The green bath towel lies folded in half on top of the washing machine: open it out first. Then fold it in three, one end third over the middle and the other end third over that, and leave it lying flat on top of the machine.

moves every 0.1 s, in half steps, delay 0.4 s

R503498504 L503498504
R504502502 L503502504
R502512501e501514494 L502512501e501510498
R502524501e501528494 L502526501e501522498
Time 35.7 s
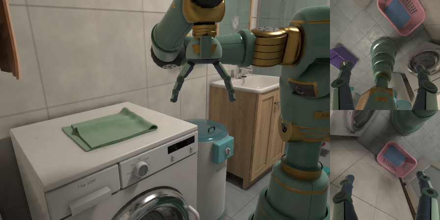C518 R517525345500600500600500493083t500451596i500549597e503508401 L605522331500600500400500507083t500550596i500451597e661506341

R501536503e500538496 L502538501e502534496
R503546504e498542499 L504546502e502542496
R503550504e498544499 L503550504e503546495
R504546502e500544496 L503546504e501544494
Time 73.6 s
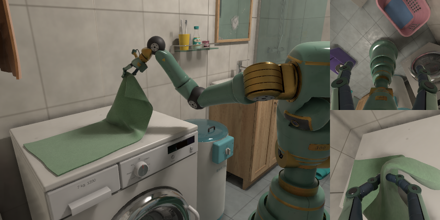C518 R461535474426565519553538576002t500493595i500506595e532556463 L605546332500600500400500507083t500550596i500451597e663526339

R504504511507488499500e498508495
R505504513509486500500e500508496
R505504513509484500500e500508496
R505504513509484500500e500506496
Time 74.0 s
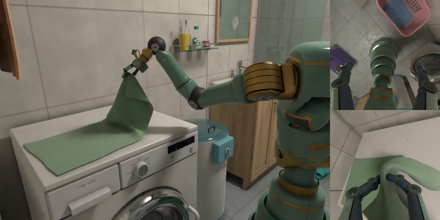C518 R461536475426565518550535580002t500493595i500506595e532557463 L605546332500600500400500507083t500550596i500451597e663526339

R505506513509484500500e501506498
R505506513509484500500e501506498
R505506513509484500500e499506497
R505506513506484501500e500506496
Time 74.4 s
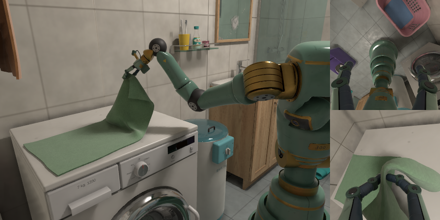C518 R462537477424564513540529587002t500493595i500506595e532559462 L605546332500600500400500507083t500550596i500451597e663526339

R506508514506484501500e500506496
R506508514508484502500e501506498
R506508514508482502500e501504498
R506508516506482501500e501502498
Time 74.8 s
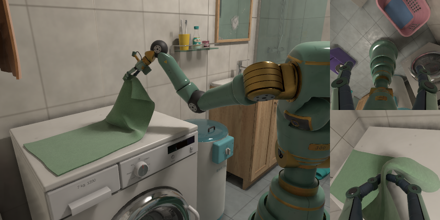C518 R462538479423563509531524592002t500493595i500506594e532560461 L605546332500600500400500507083t500550596i500451597e663526339

R506510516506484501500e500502500
R506512514506484501500e500504500
R506510514506482501500e501502498
R507510512506482501500e501502498
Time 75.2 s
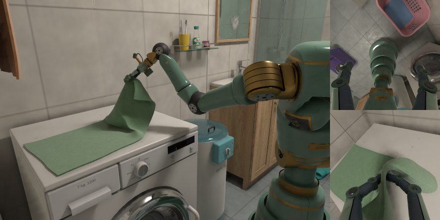C518 R463541482422562502517519597002t500493595i500506594e532561461 L605546332500600500400500507083t500550596i500451597e663526339

R508512515506482501500e501502498
R508514515506482501500e497502496
R506512514505484503500e495502496
R506510512505486503500e495502496
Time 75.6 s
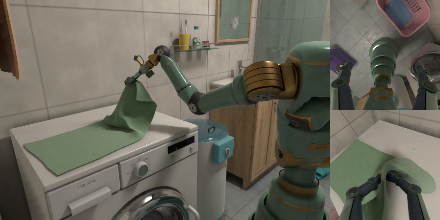C518 R464543485422562496506515599002t500493595i500506594e532561461 L605546332500600500400500507083t500550596i500451597e663526339

R505508509504490502500e495500496
R504506506502492501500e494500495
hold
hold
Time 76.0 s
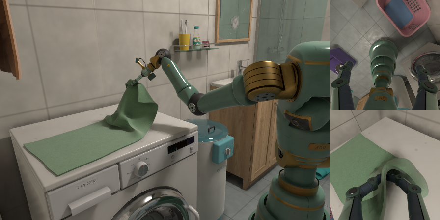C518 R465546487422561488492510599002t500493595i500506594e532562460 L605546332500600500400500507083t500550596i500451597e663526339

hold
hold
hold
hold
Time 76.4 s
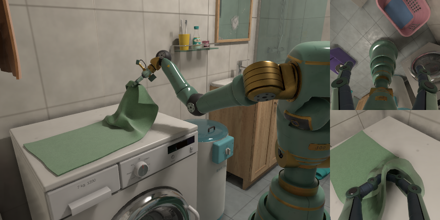C518 R465547488422561486489509599002t500493595i500506594e531562459 L605546332500600500400500507083t500550596i500451597e663526339

R505504504
R505508509e495504493
R506514512e494504490
R505520513e497506492
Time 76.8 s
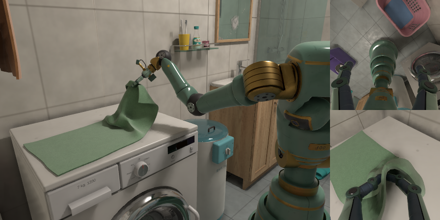C518 R465547488422561486489509599002t500493595i500506594e531562459 L605546332500600500400500507083t500550596i500451597e663526339

R507526517e500510496
R509528518i500470473e499512493
R511528514e496512489
R512528512e499514488
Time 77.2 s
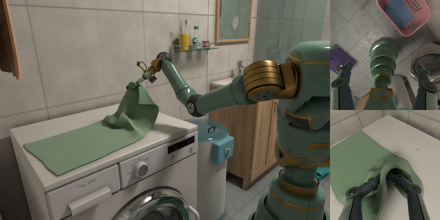C518 R466550490422561486489509599001t500493595i500505594e530563458 L605546332500600500400500507083t500550596i500451597e663526339

R514528509498502499500
R517530506
R520528501496502500500
R523526498496504500500
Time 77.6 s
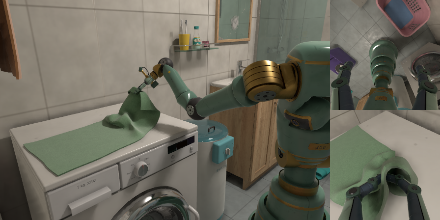C518 R468557493422561486489509599001t500493595i500505594e530566456 L605546332500600500400500507083t500550596i500451597e663526339

R527524495494506499500e505526480
R528524493494506499500e500526473
R528524493494508499500e498524472
R528522493494508499500e500522473
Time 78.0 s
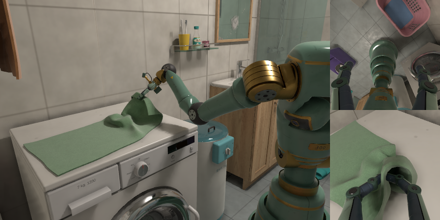C518 R472563493422561486491511599001t500493595i500505594e533571454 L605546332500600500400500507083t500550596i500451597e663526339

R529520496494510499500e499520475
R529518496494510499500e497520474
R525514494496510500500e499518475
R523512493496508500500e500514478
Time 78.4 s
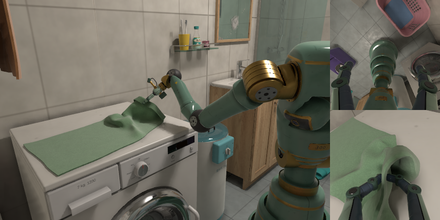C518 R477568491422561488497516599001t500493595i500505594e533576449 L605546332500600500400500507083t500550596i500451597e663526339

R517508497496508500500e499510484
R512506499496506500500e499506488
hold
R504500502
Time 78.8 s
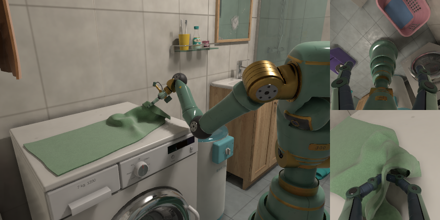C518 R482572490421561491503519598001t500493595i500505594e532579445 L605546332500600500400500507083t500550596i500451597e663526339

hold
hold
hold
hold
R503500504497502501500
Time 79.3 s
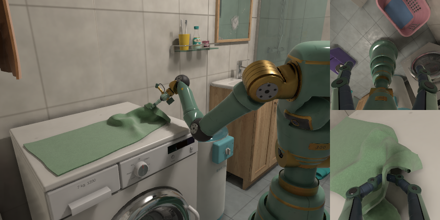C518 R484573489421561492506521598001t500493595i500505594e532580442 L605546332500600500400500507083t500550596i500451597e663526339

R505502504496506500500
R506502505494508499500
R505504507492508498500
R505504509492508498500
R506504510492508498500
R507502508491508500500
R505502509491508500500
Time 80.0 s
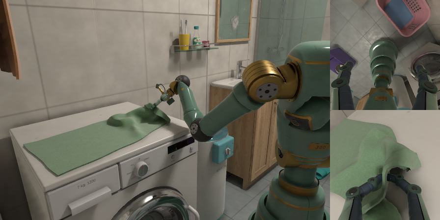C518 R484573490421561493510524596001t500493595i500505594e532581442 L605546332500600500400500507083t500550596i500451597e663526339

R505504509491508500500
R505504509491510500500
R505504509491510500500
R505502509492508498500
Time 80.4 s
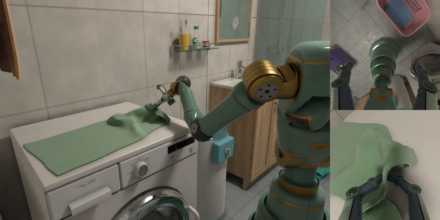C518 R485574491421561494515529594001t500493595i500505594e532580442 L605546332500600500400500507083t500550596i500451597e663526339

R505502509492508498500
R505502509493508501500
R505502509492508503500
R507502508491508500500
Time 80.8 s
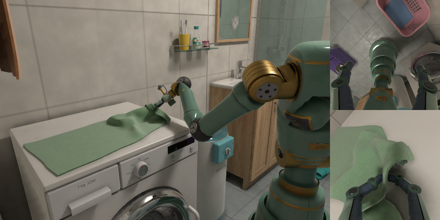C518 R486575493421561495522535591001t500493595i500505594e532580442 L605546332500600500400500507083t500550596i500451597e663526339

R507502508491510500500
R505502509493510501500
R505502509493508501500
R506502510490508502500
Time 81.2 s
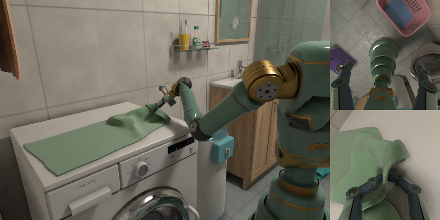C518 R486576495420560497528541587001t500493595i500505594e532580442 L605546332500600500400500507083t500550596i500451597e663526339

R506502510490508502500e491496496
R505502509492510503500
R503502508493510501500
R505500509493508501500
